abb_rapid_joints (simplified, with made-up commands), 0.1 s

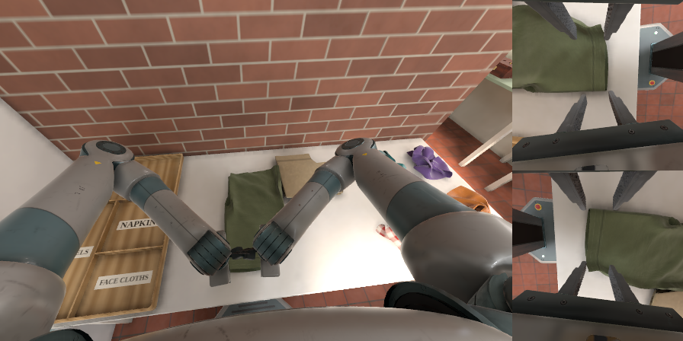R joints 67 17 -116 140 44 -95 45, 301 -61 899, 16 -1 -99, 98 -9 16, 54. L joints 73 15 -124 142 43 -89 50, 297 77 898, 16 1 -99, -98 -7 -16, 53. Torso joints 849. Base. Head -7 51. Camera 131 -9 1569, 63 -7 -78, -11 -99 0
T_ROB_R: MoveAbsJ [66.7,16.8,-116.0,140.4,43.6,-94.6,44.7], v10, fine, tool0;
T_ROB_R: g_MoveTo 54.0;
T_ROB_L: MoveAbsJ [73.3,15.1,-124.2,142.0,42.9,-88.5,49.8], v10, fine, tool0;
T_ROB_L: g_MoveTo 53.1;
Set_torso [849.1];
Set_base [0.0,0.0,0.0];
Set_head [-6.5,50.6];

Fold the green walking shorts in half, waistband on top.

T_ROB_R: MoveAbsJ [67.1,16.3,-118.4,141.5,41.9,-94.4,41.9], v100, fine, tool0;
T_ROB_L: MoveAbsJ [73.4,13.6,-125.3,142.3,41.7,-88.8,48.0], v60, fine, tool0;
Set_base [0.0,0.2,0.0];
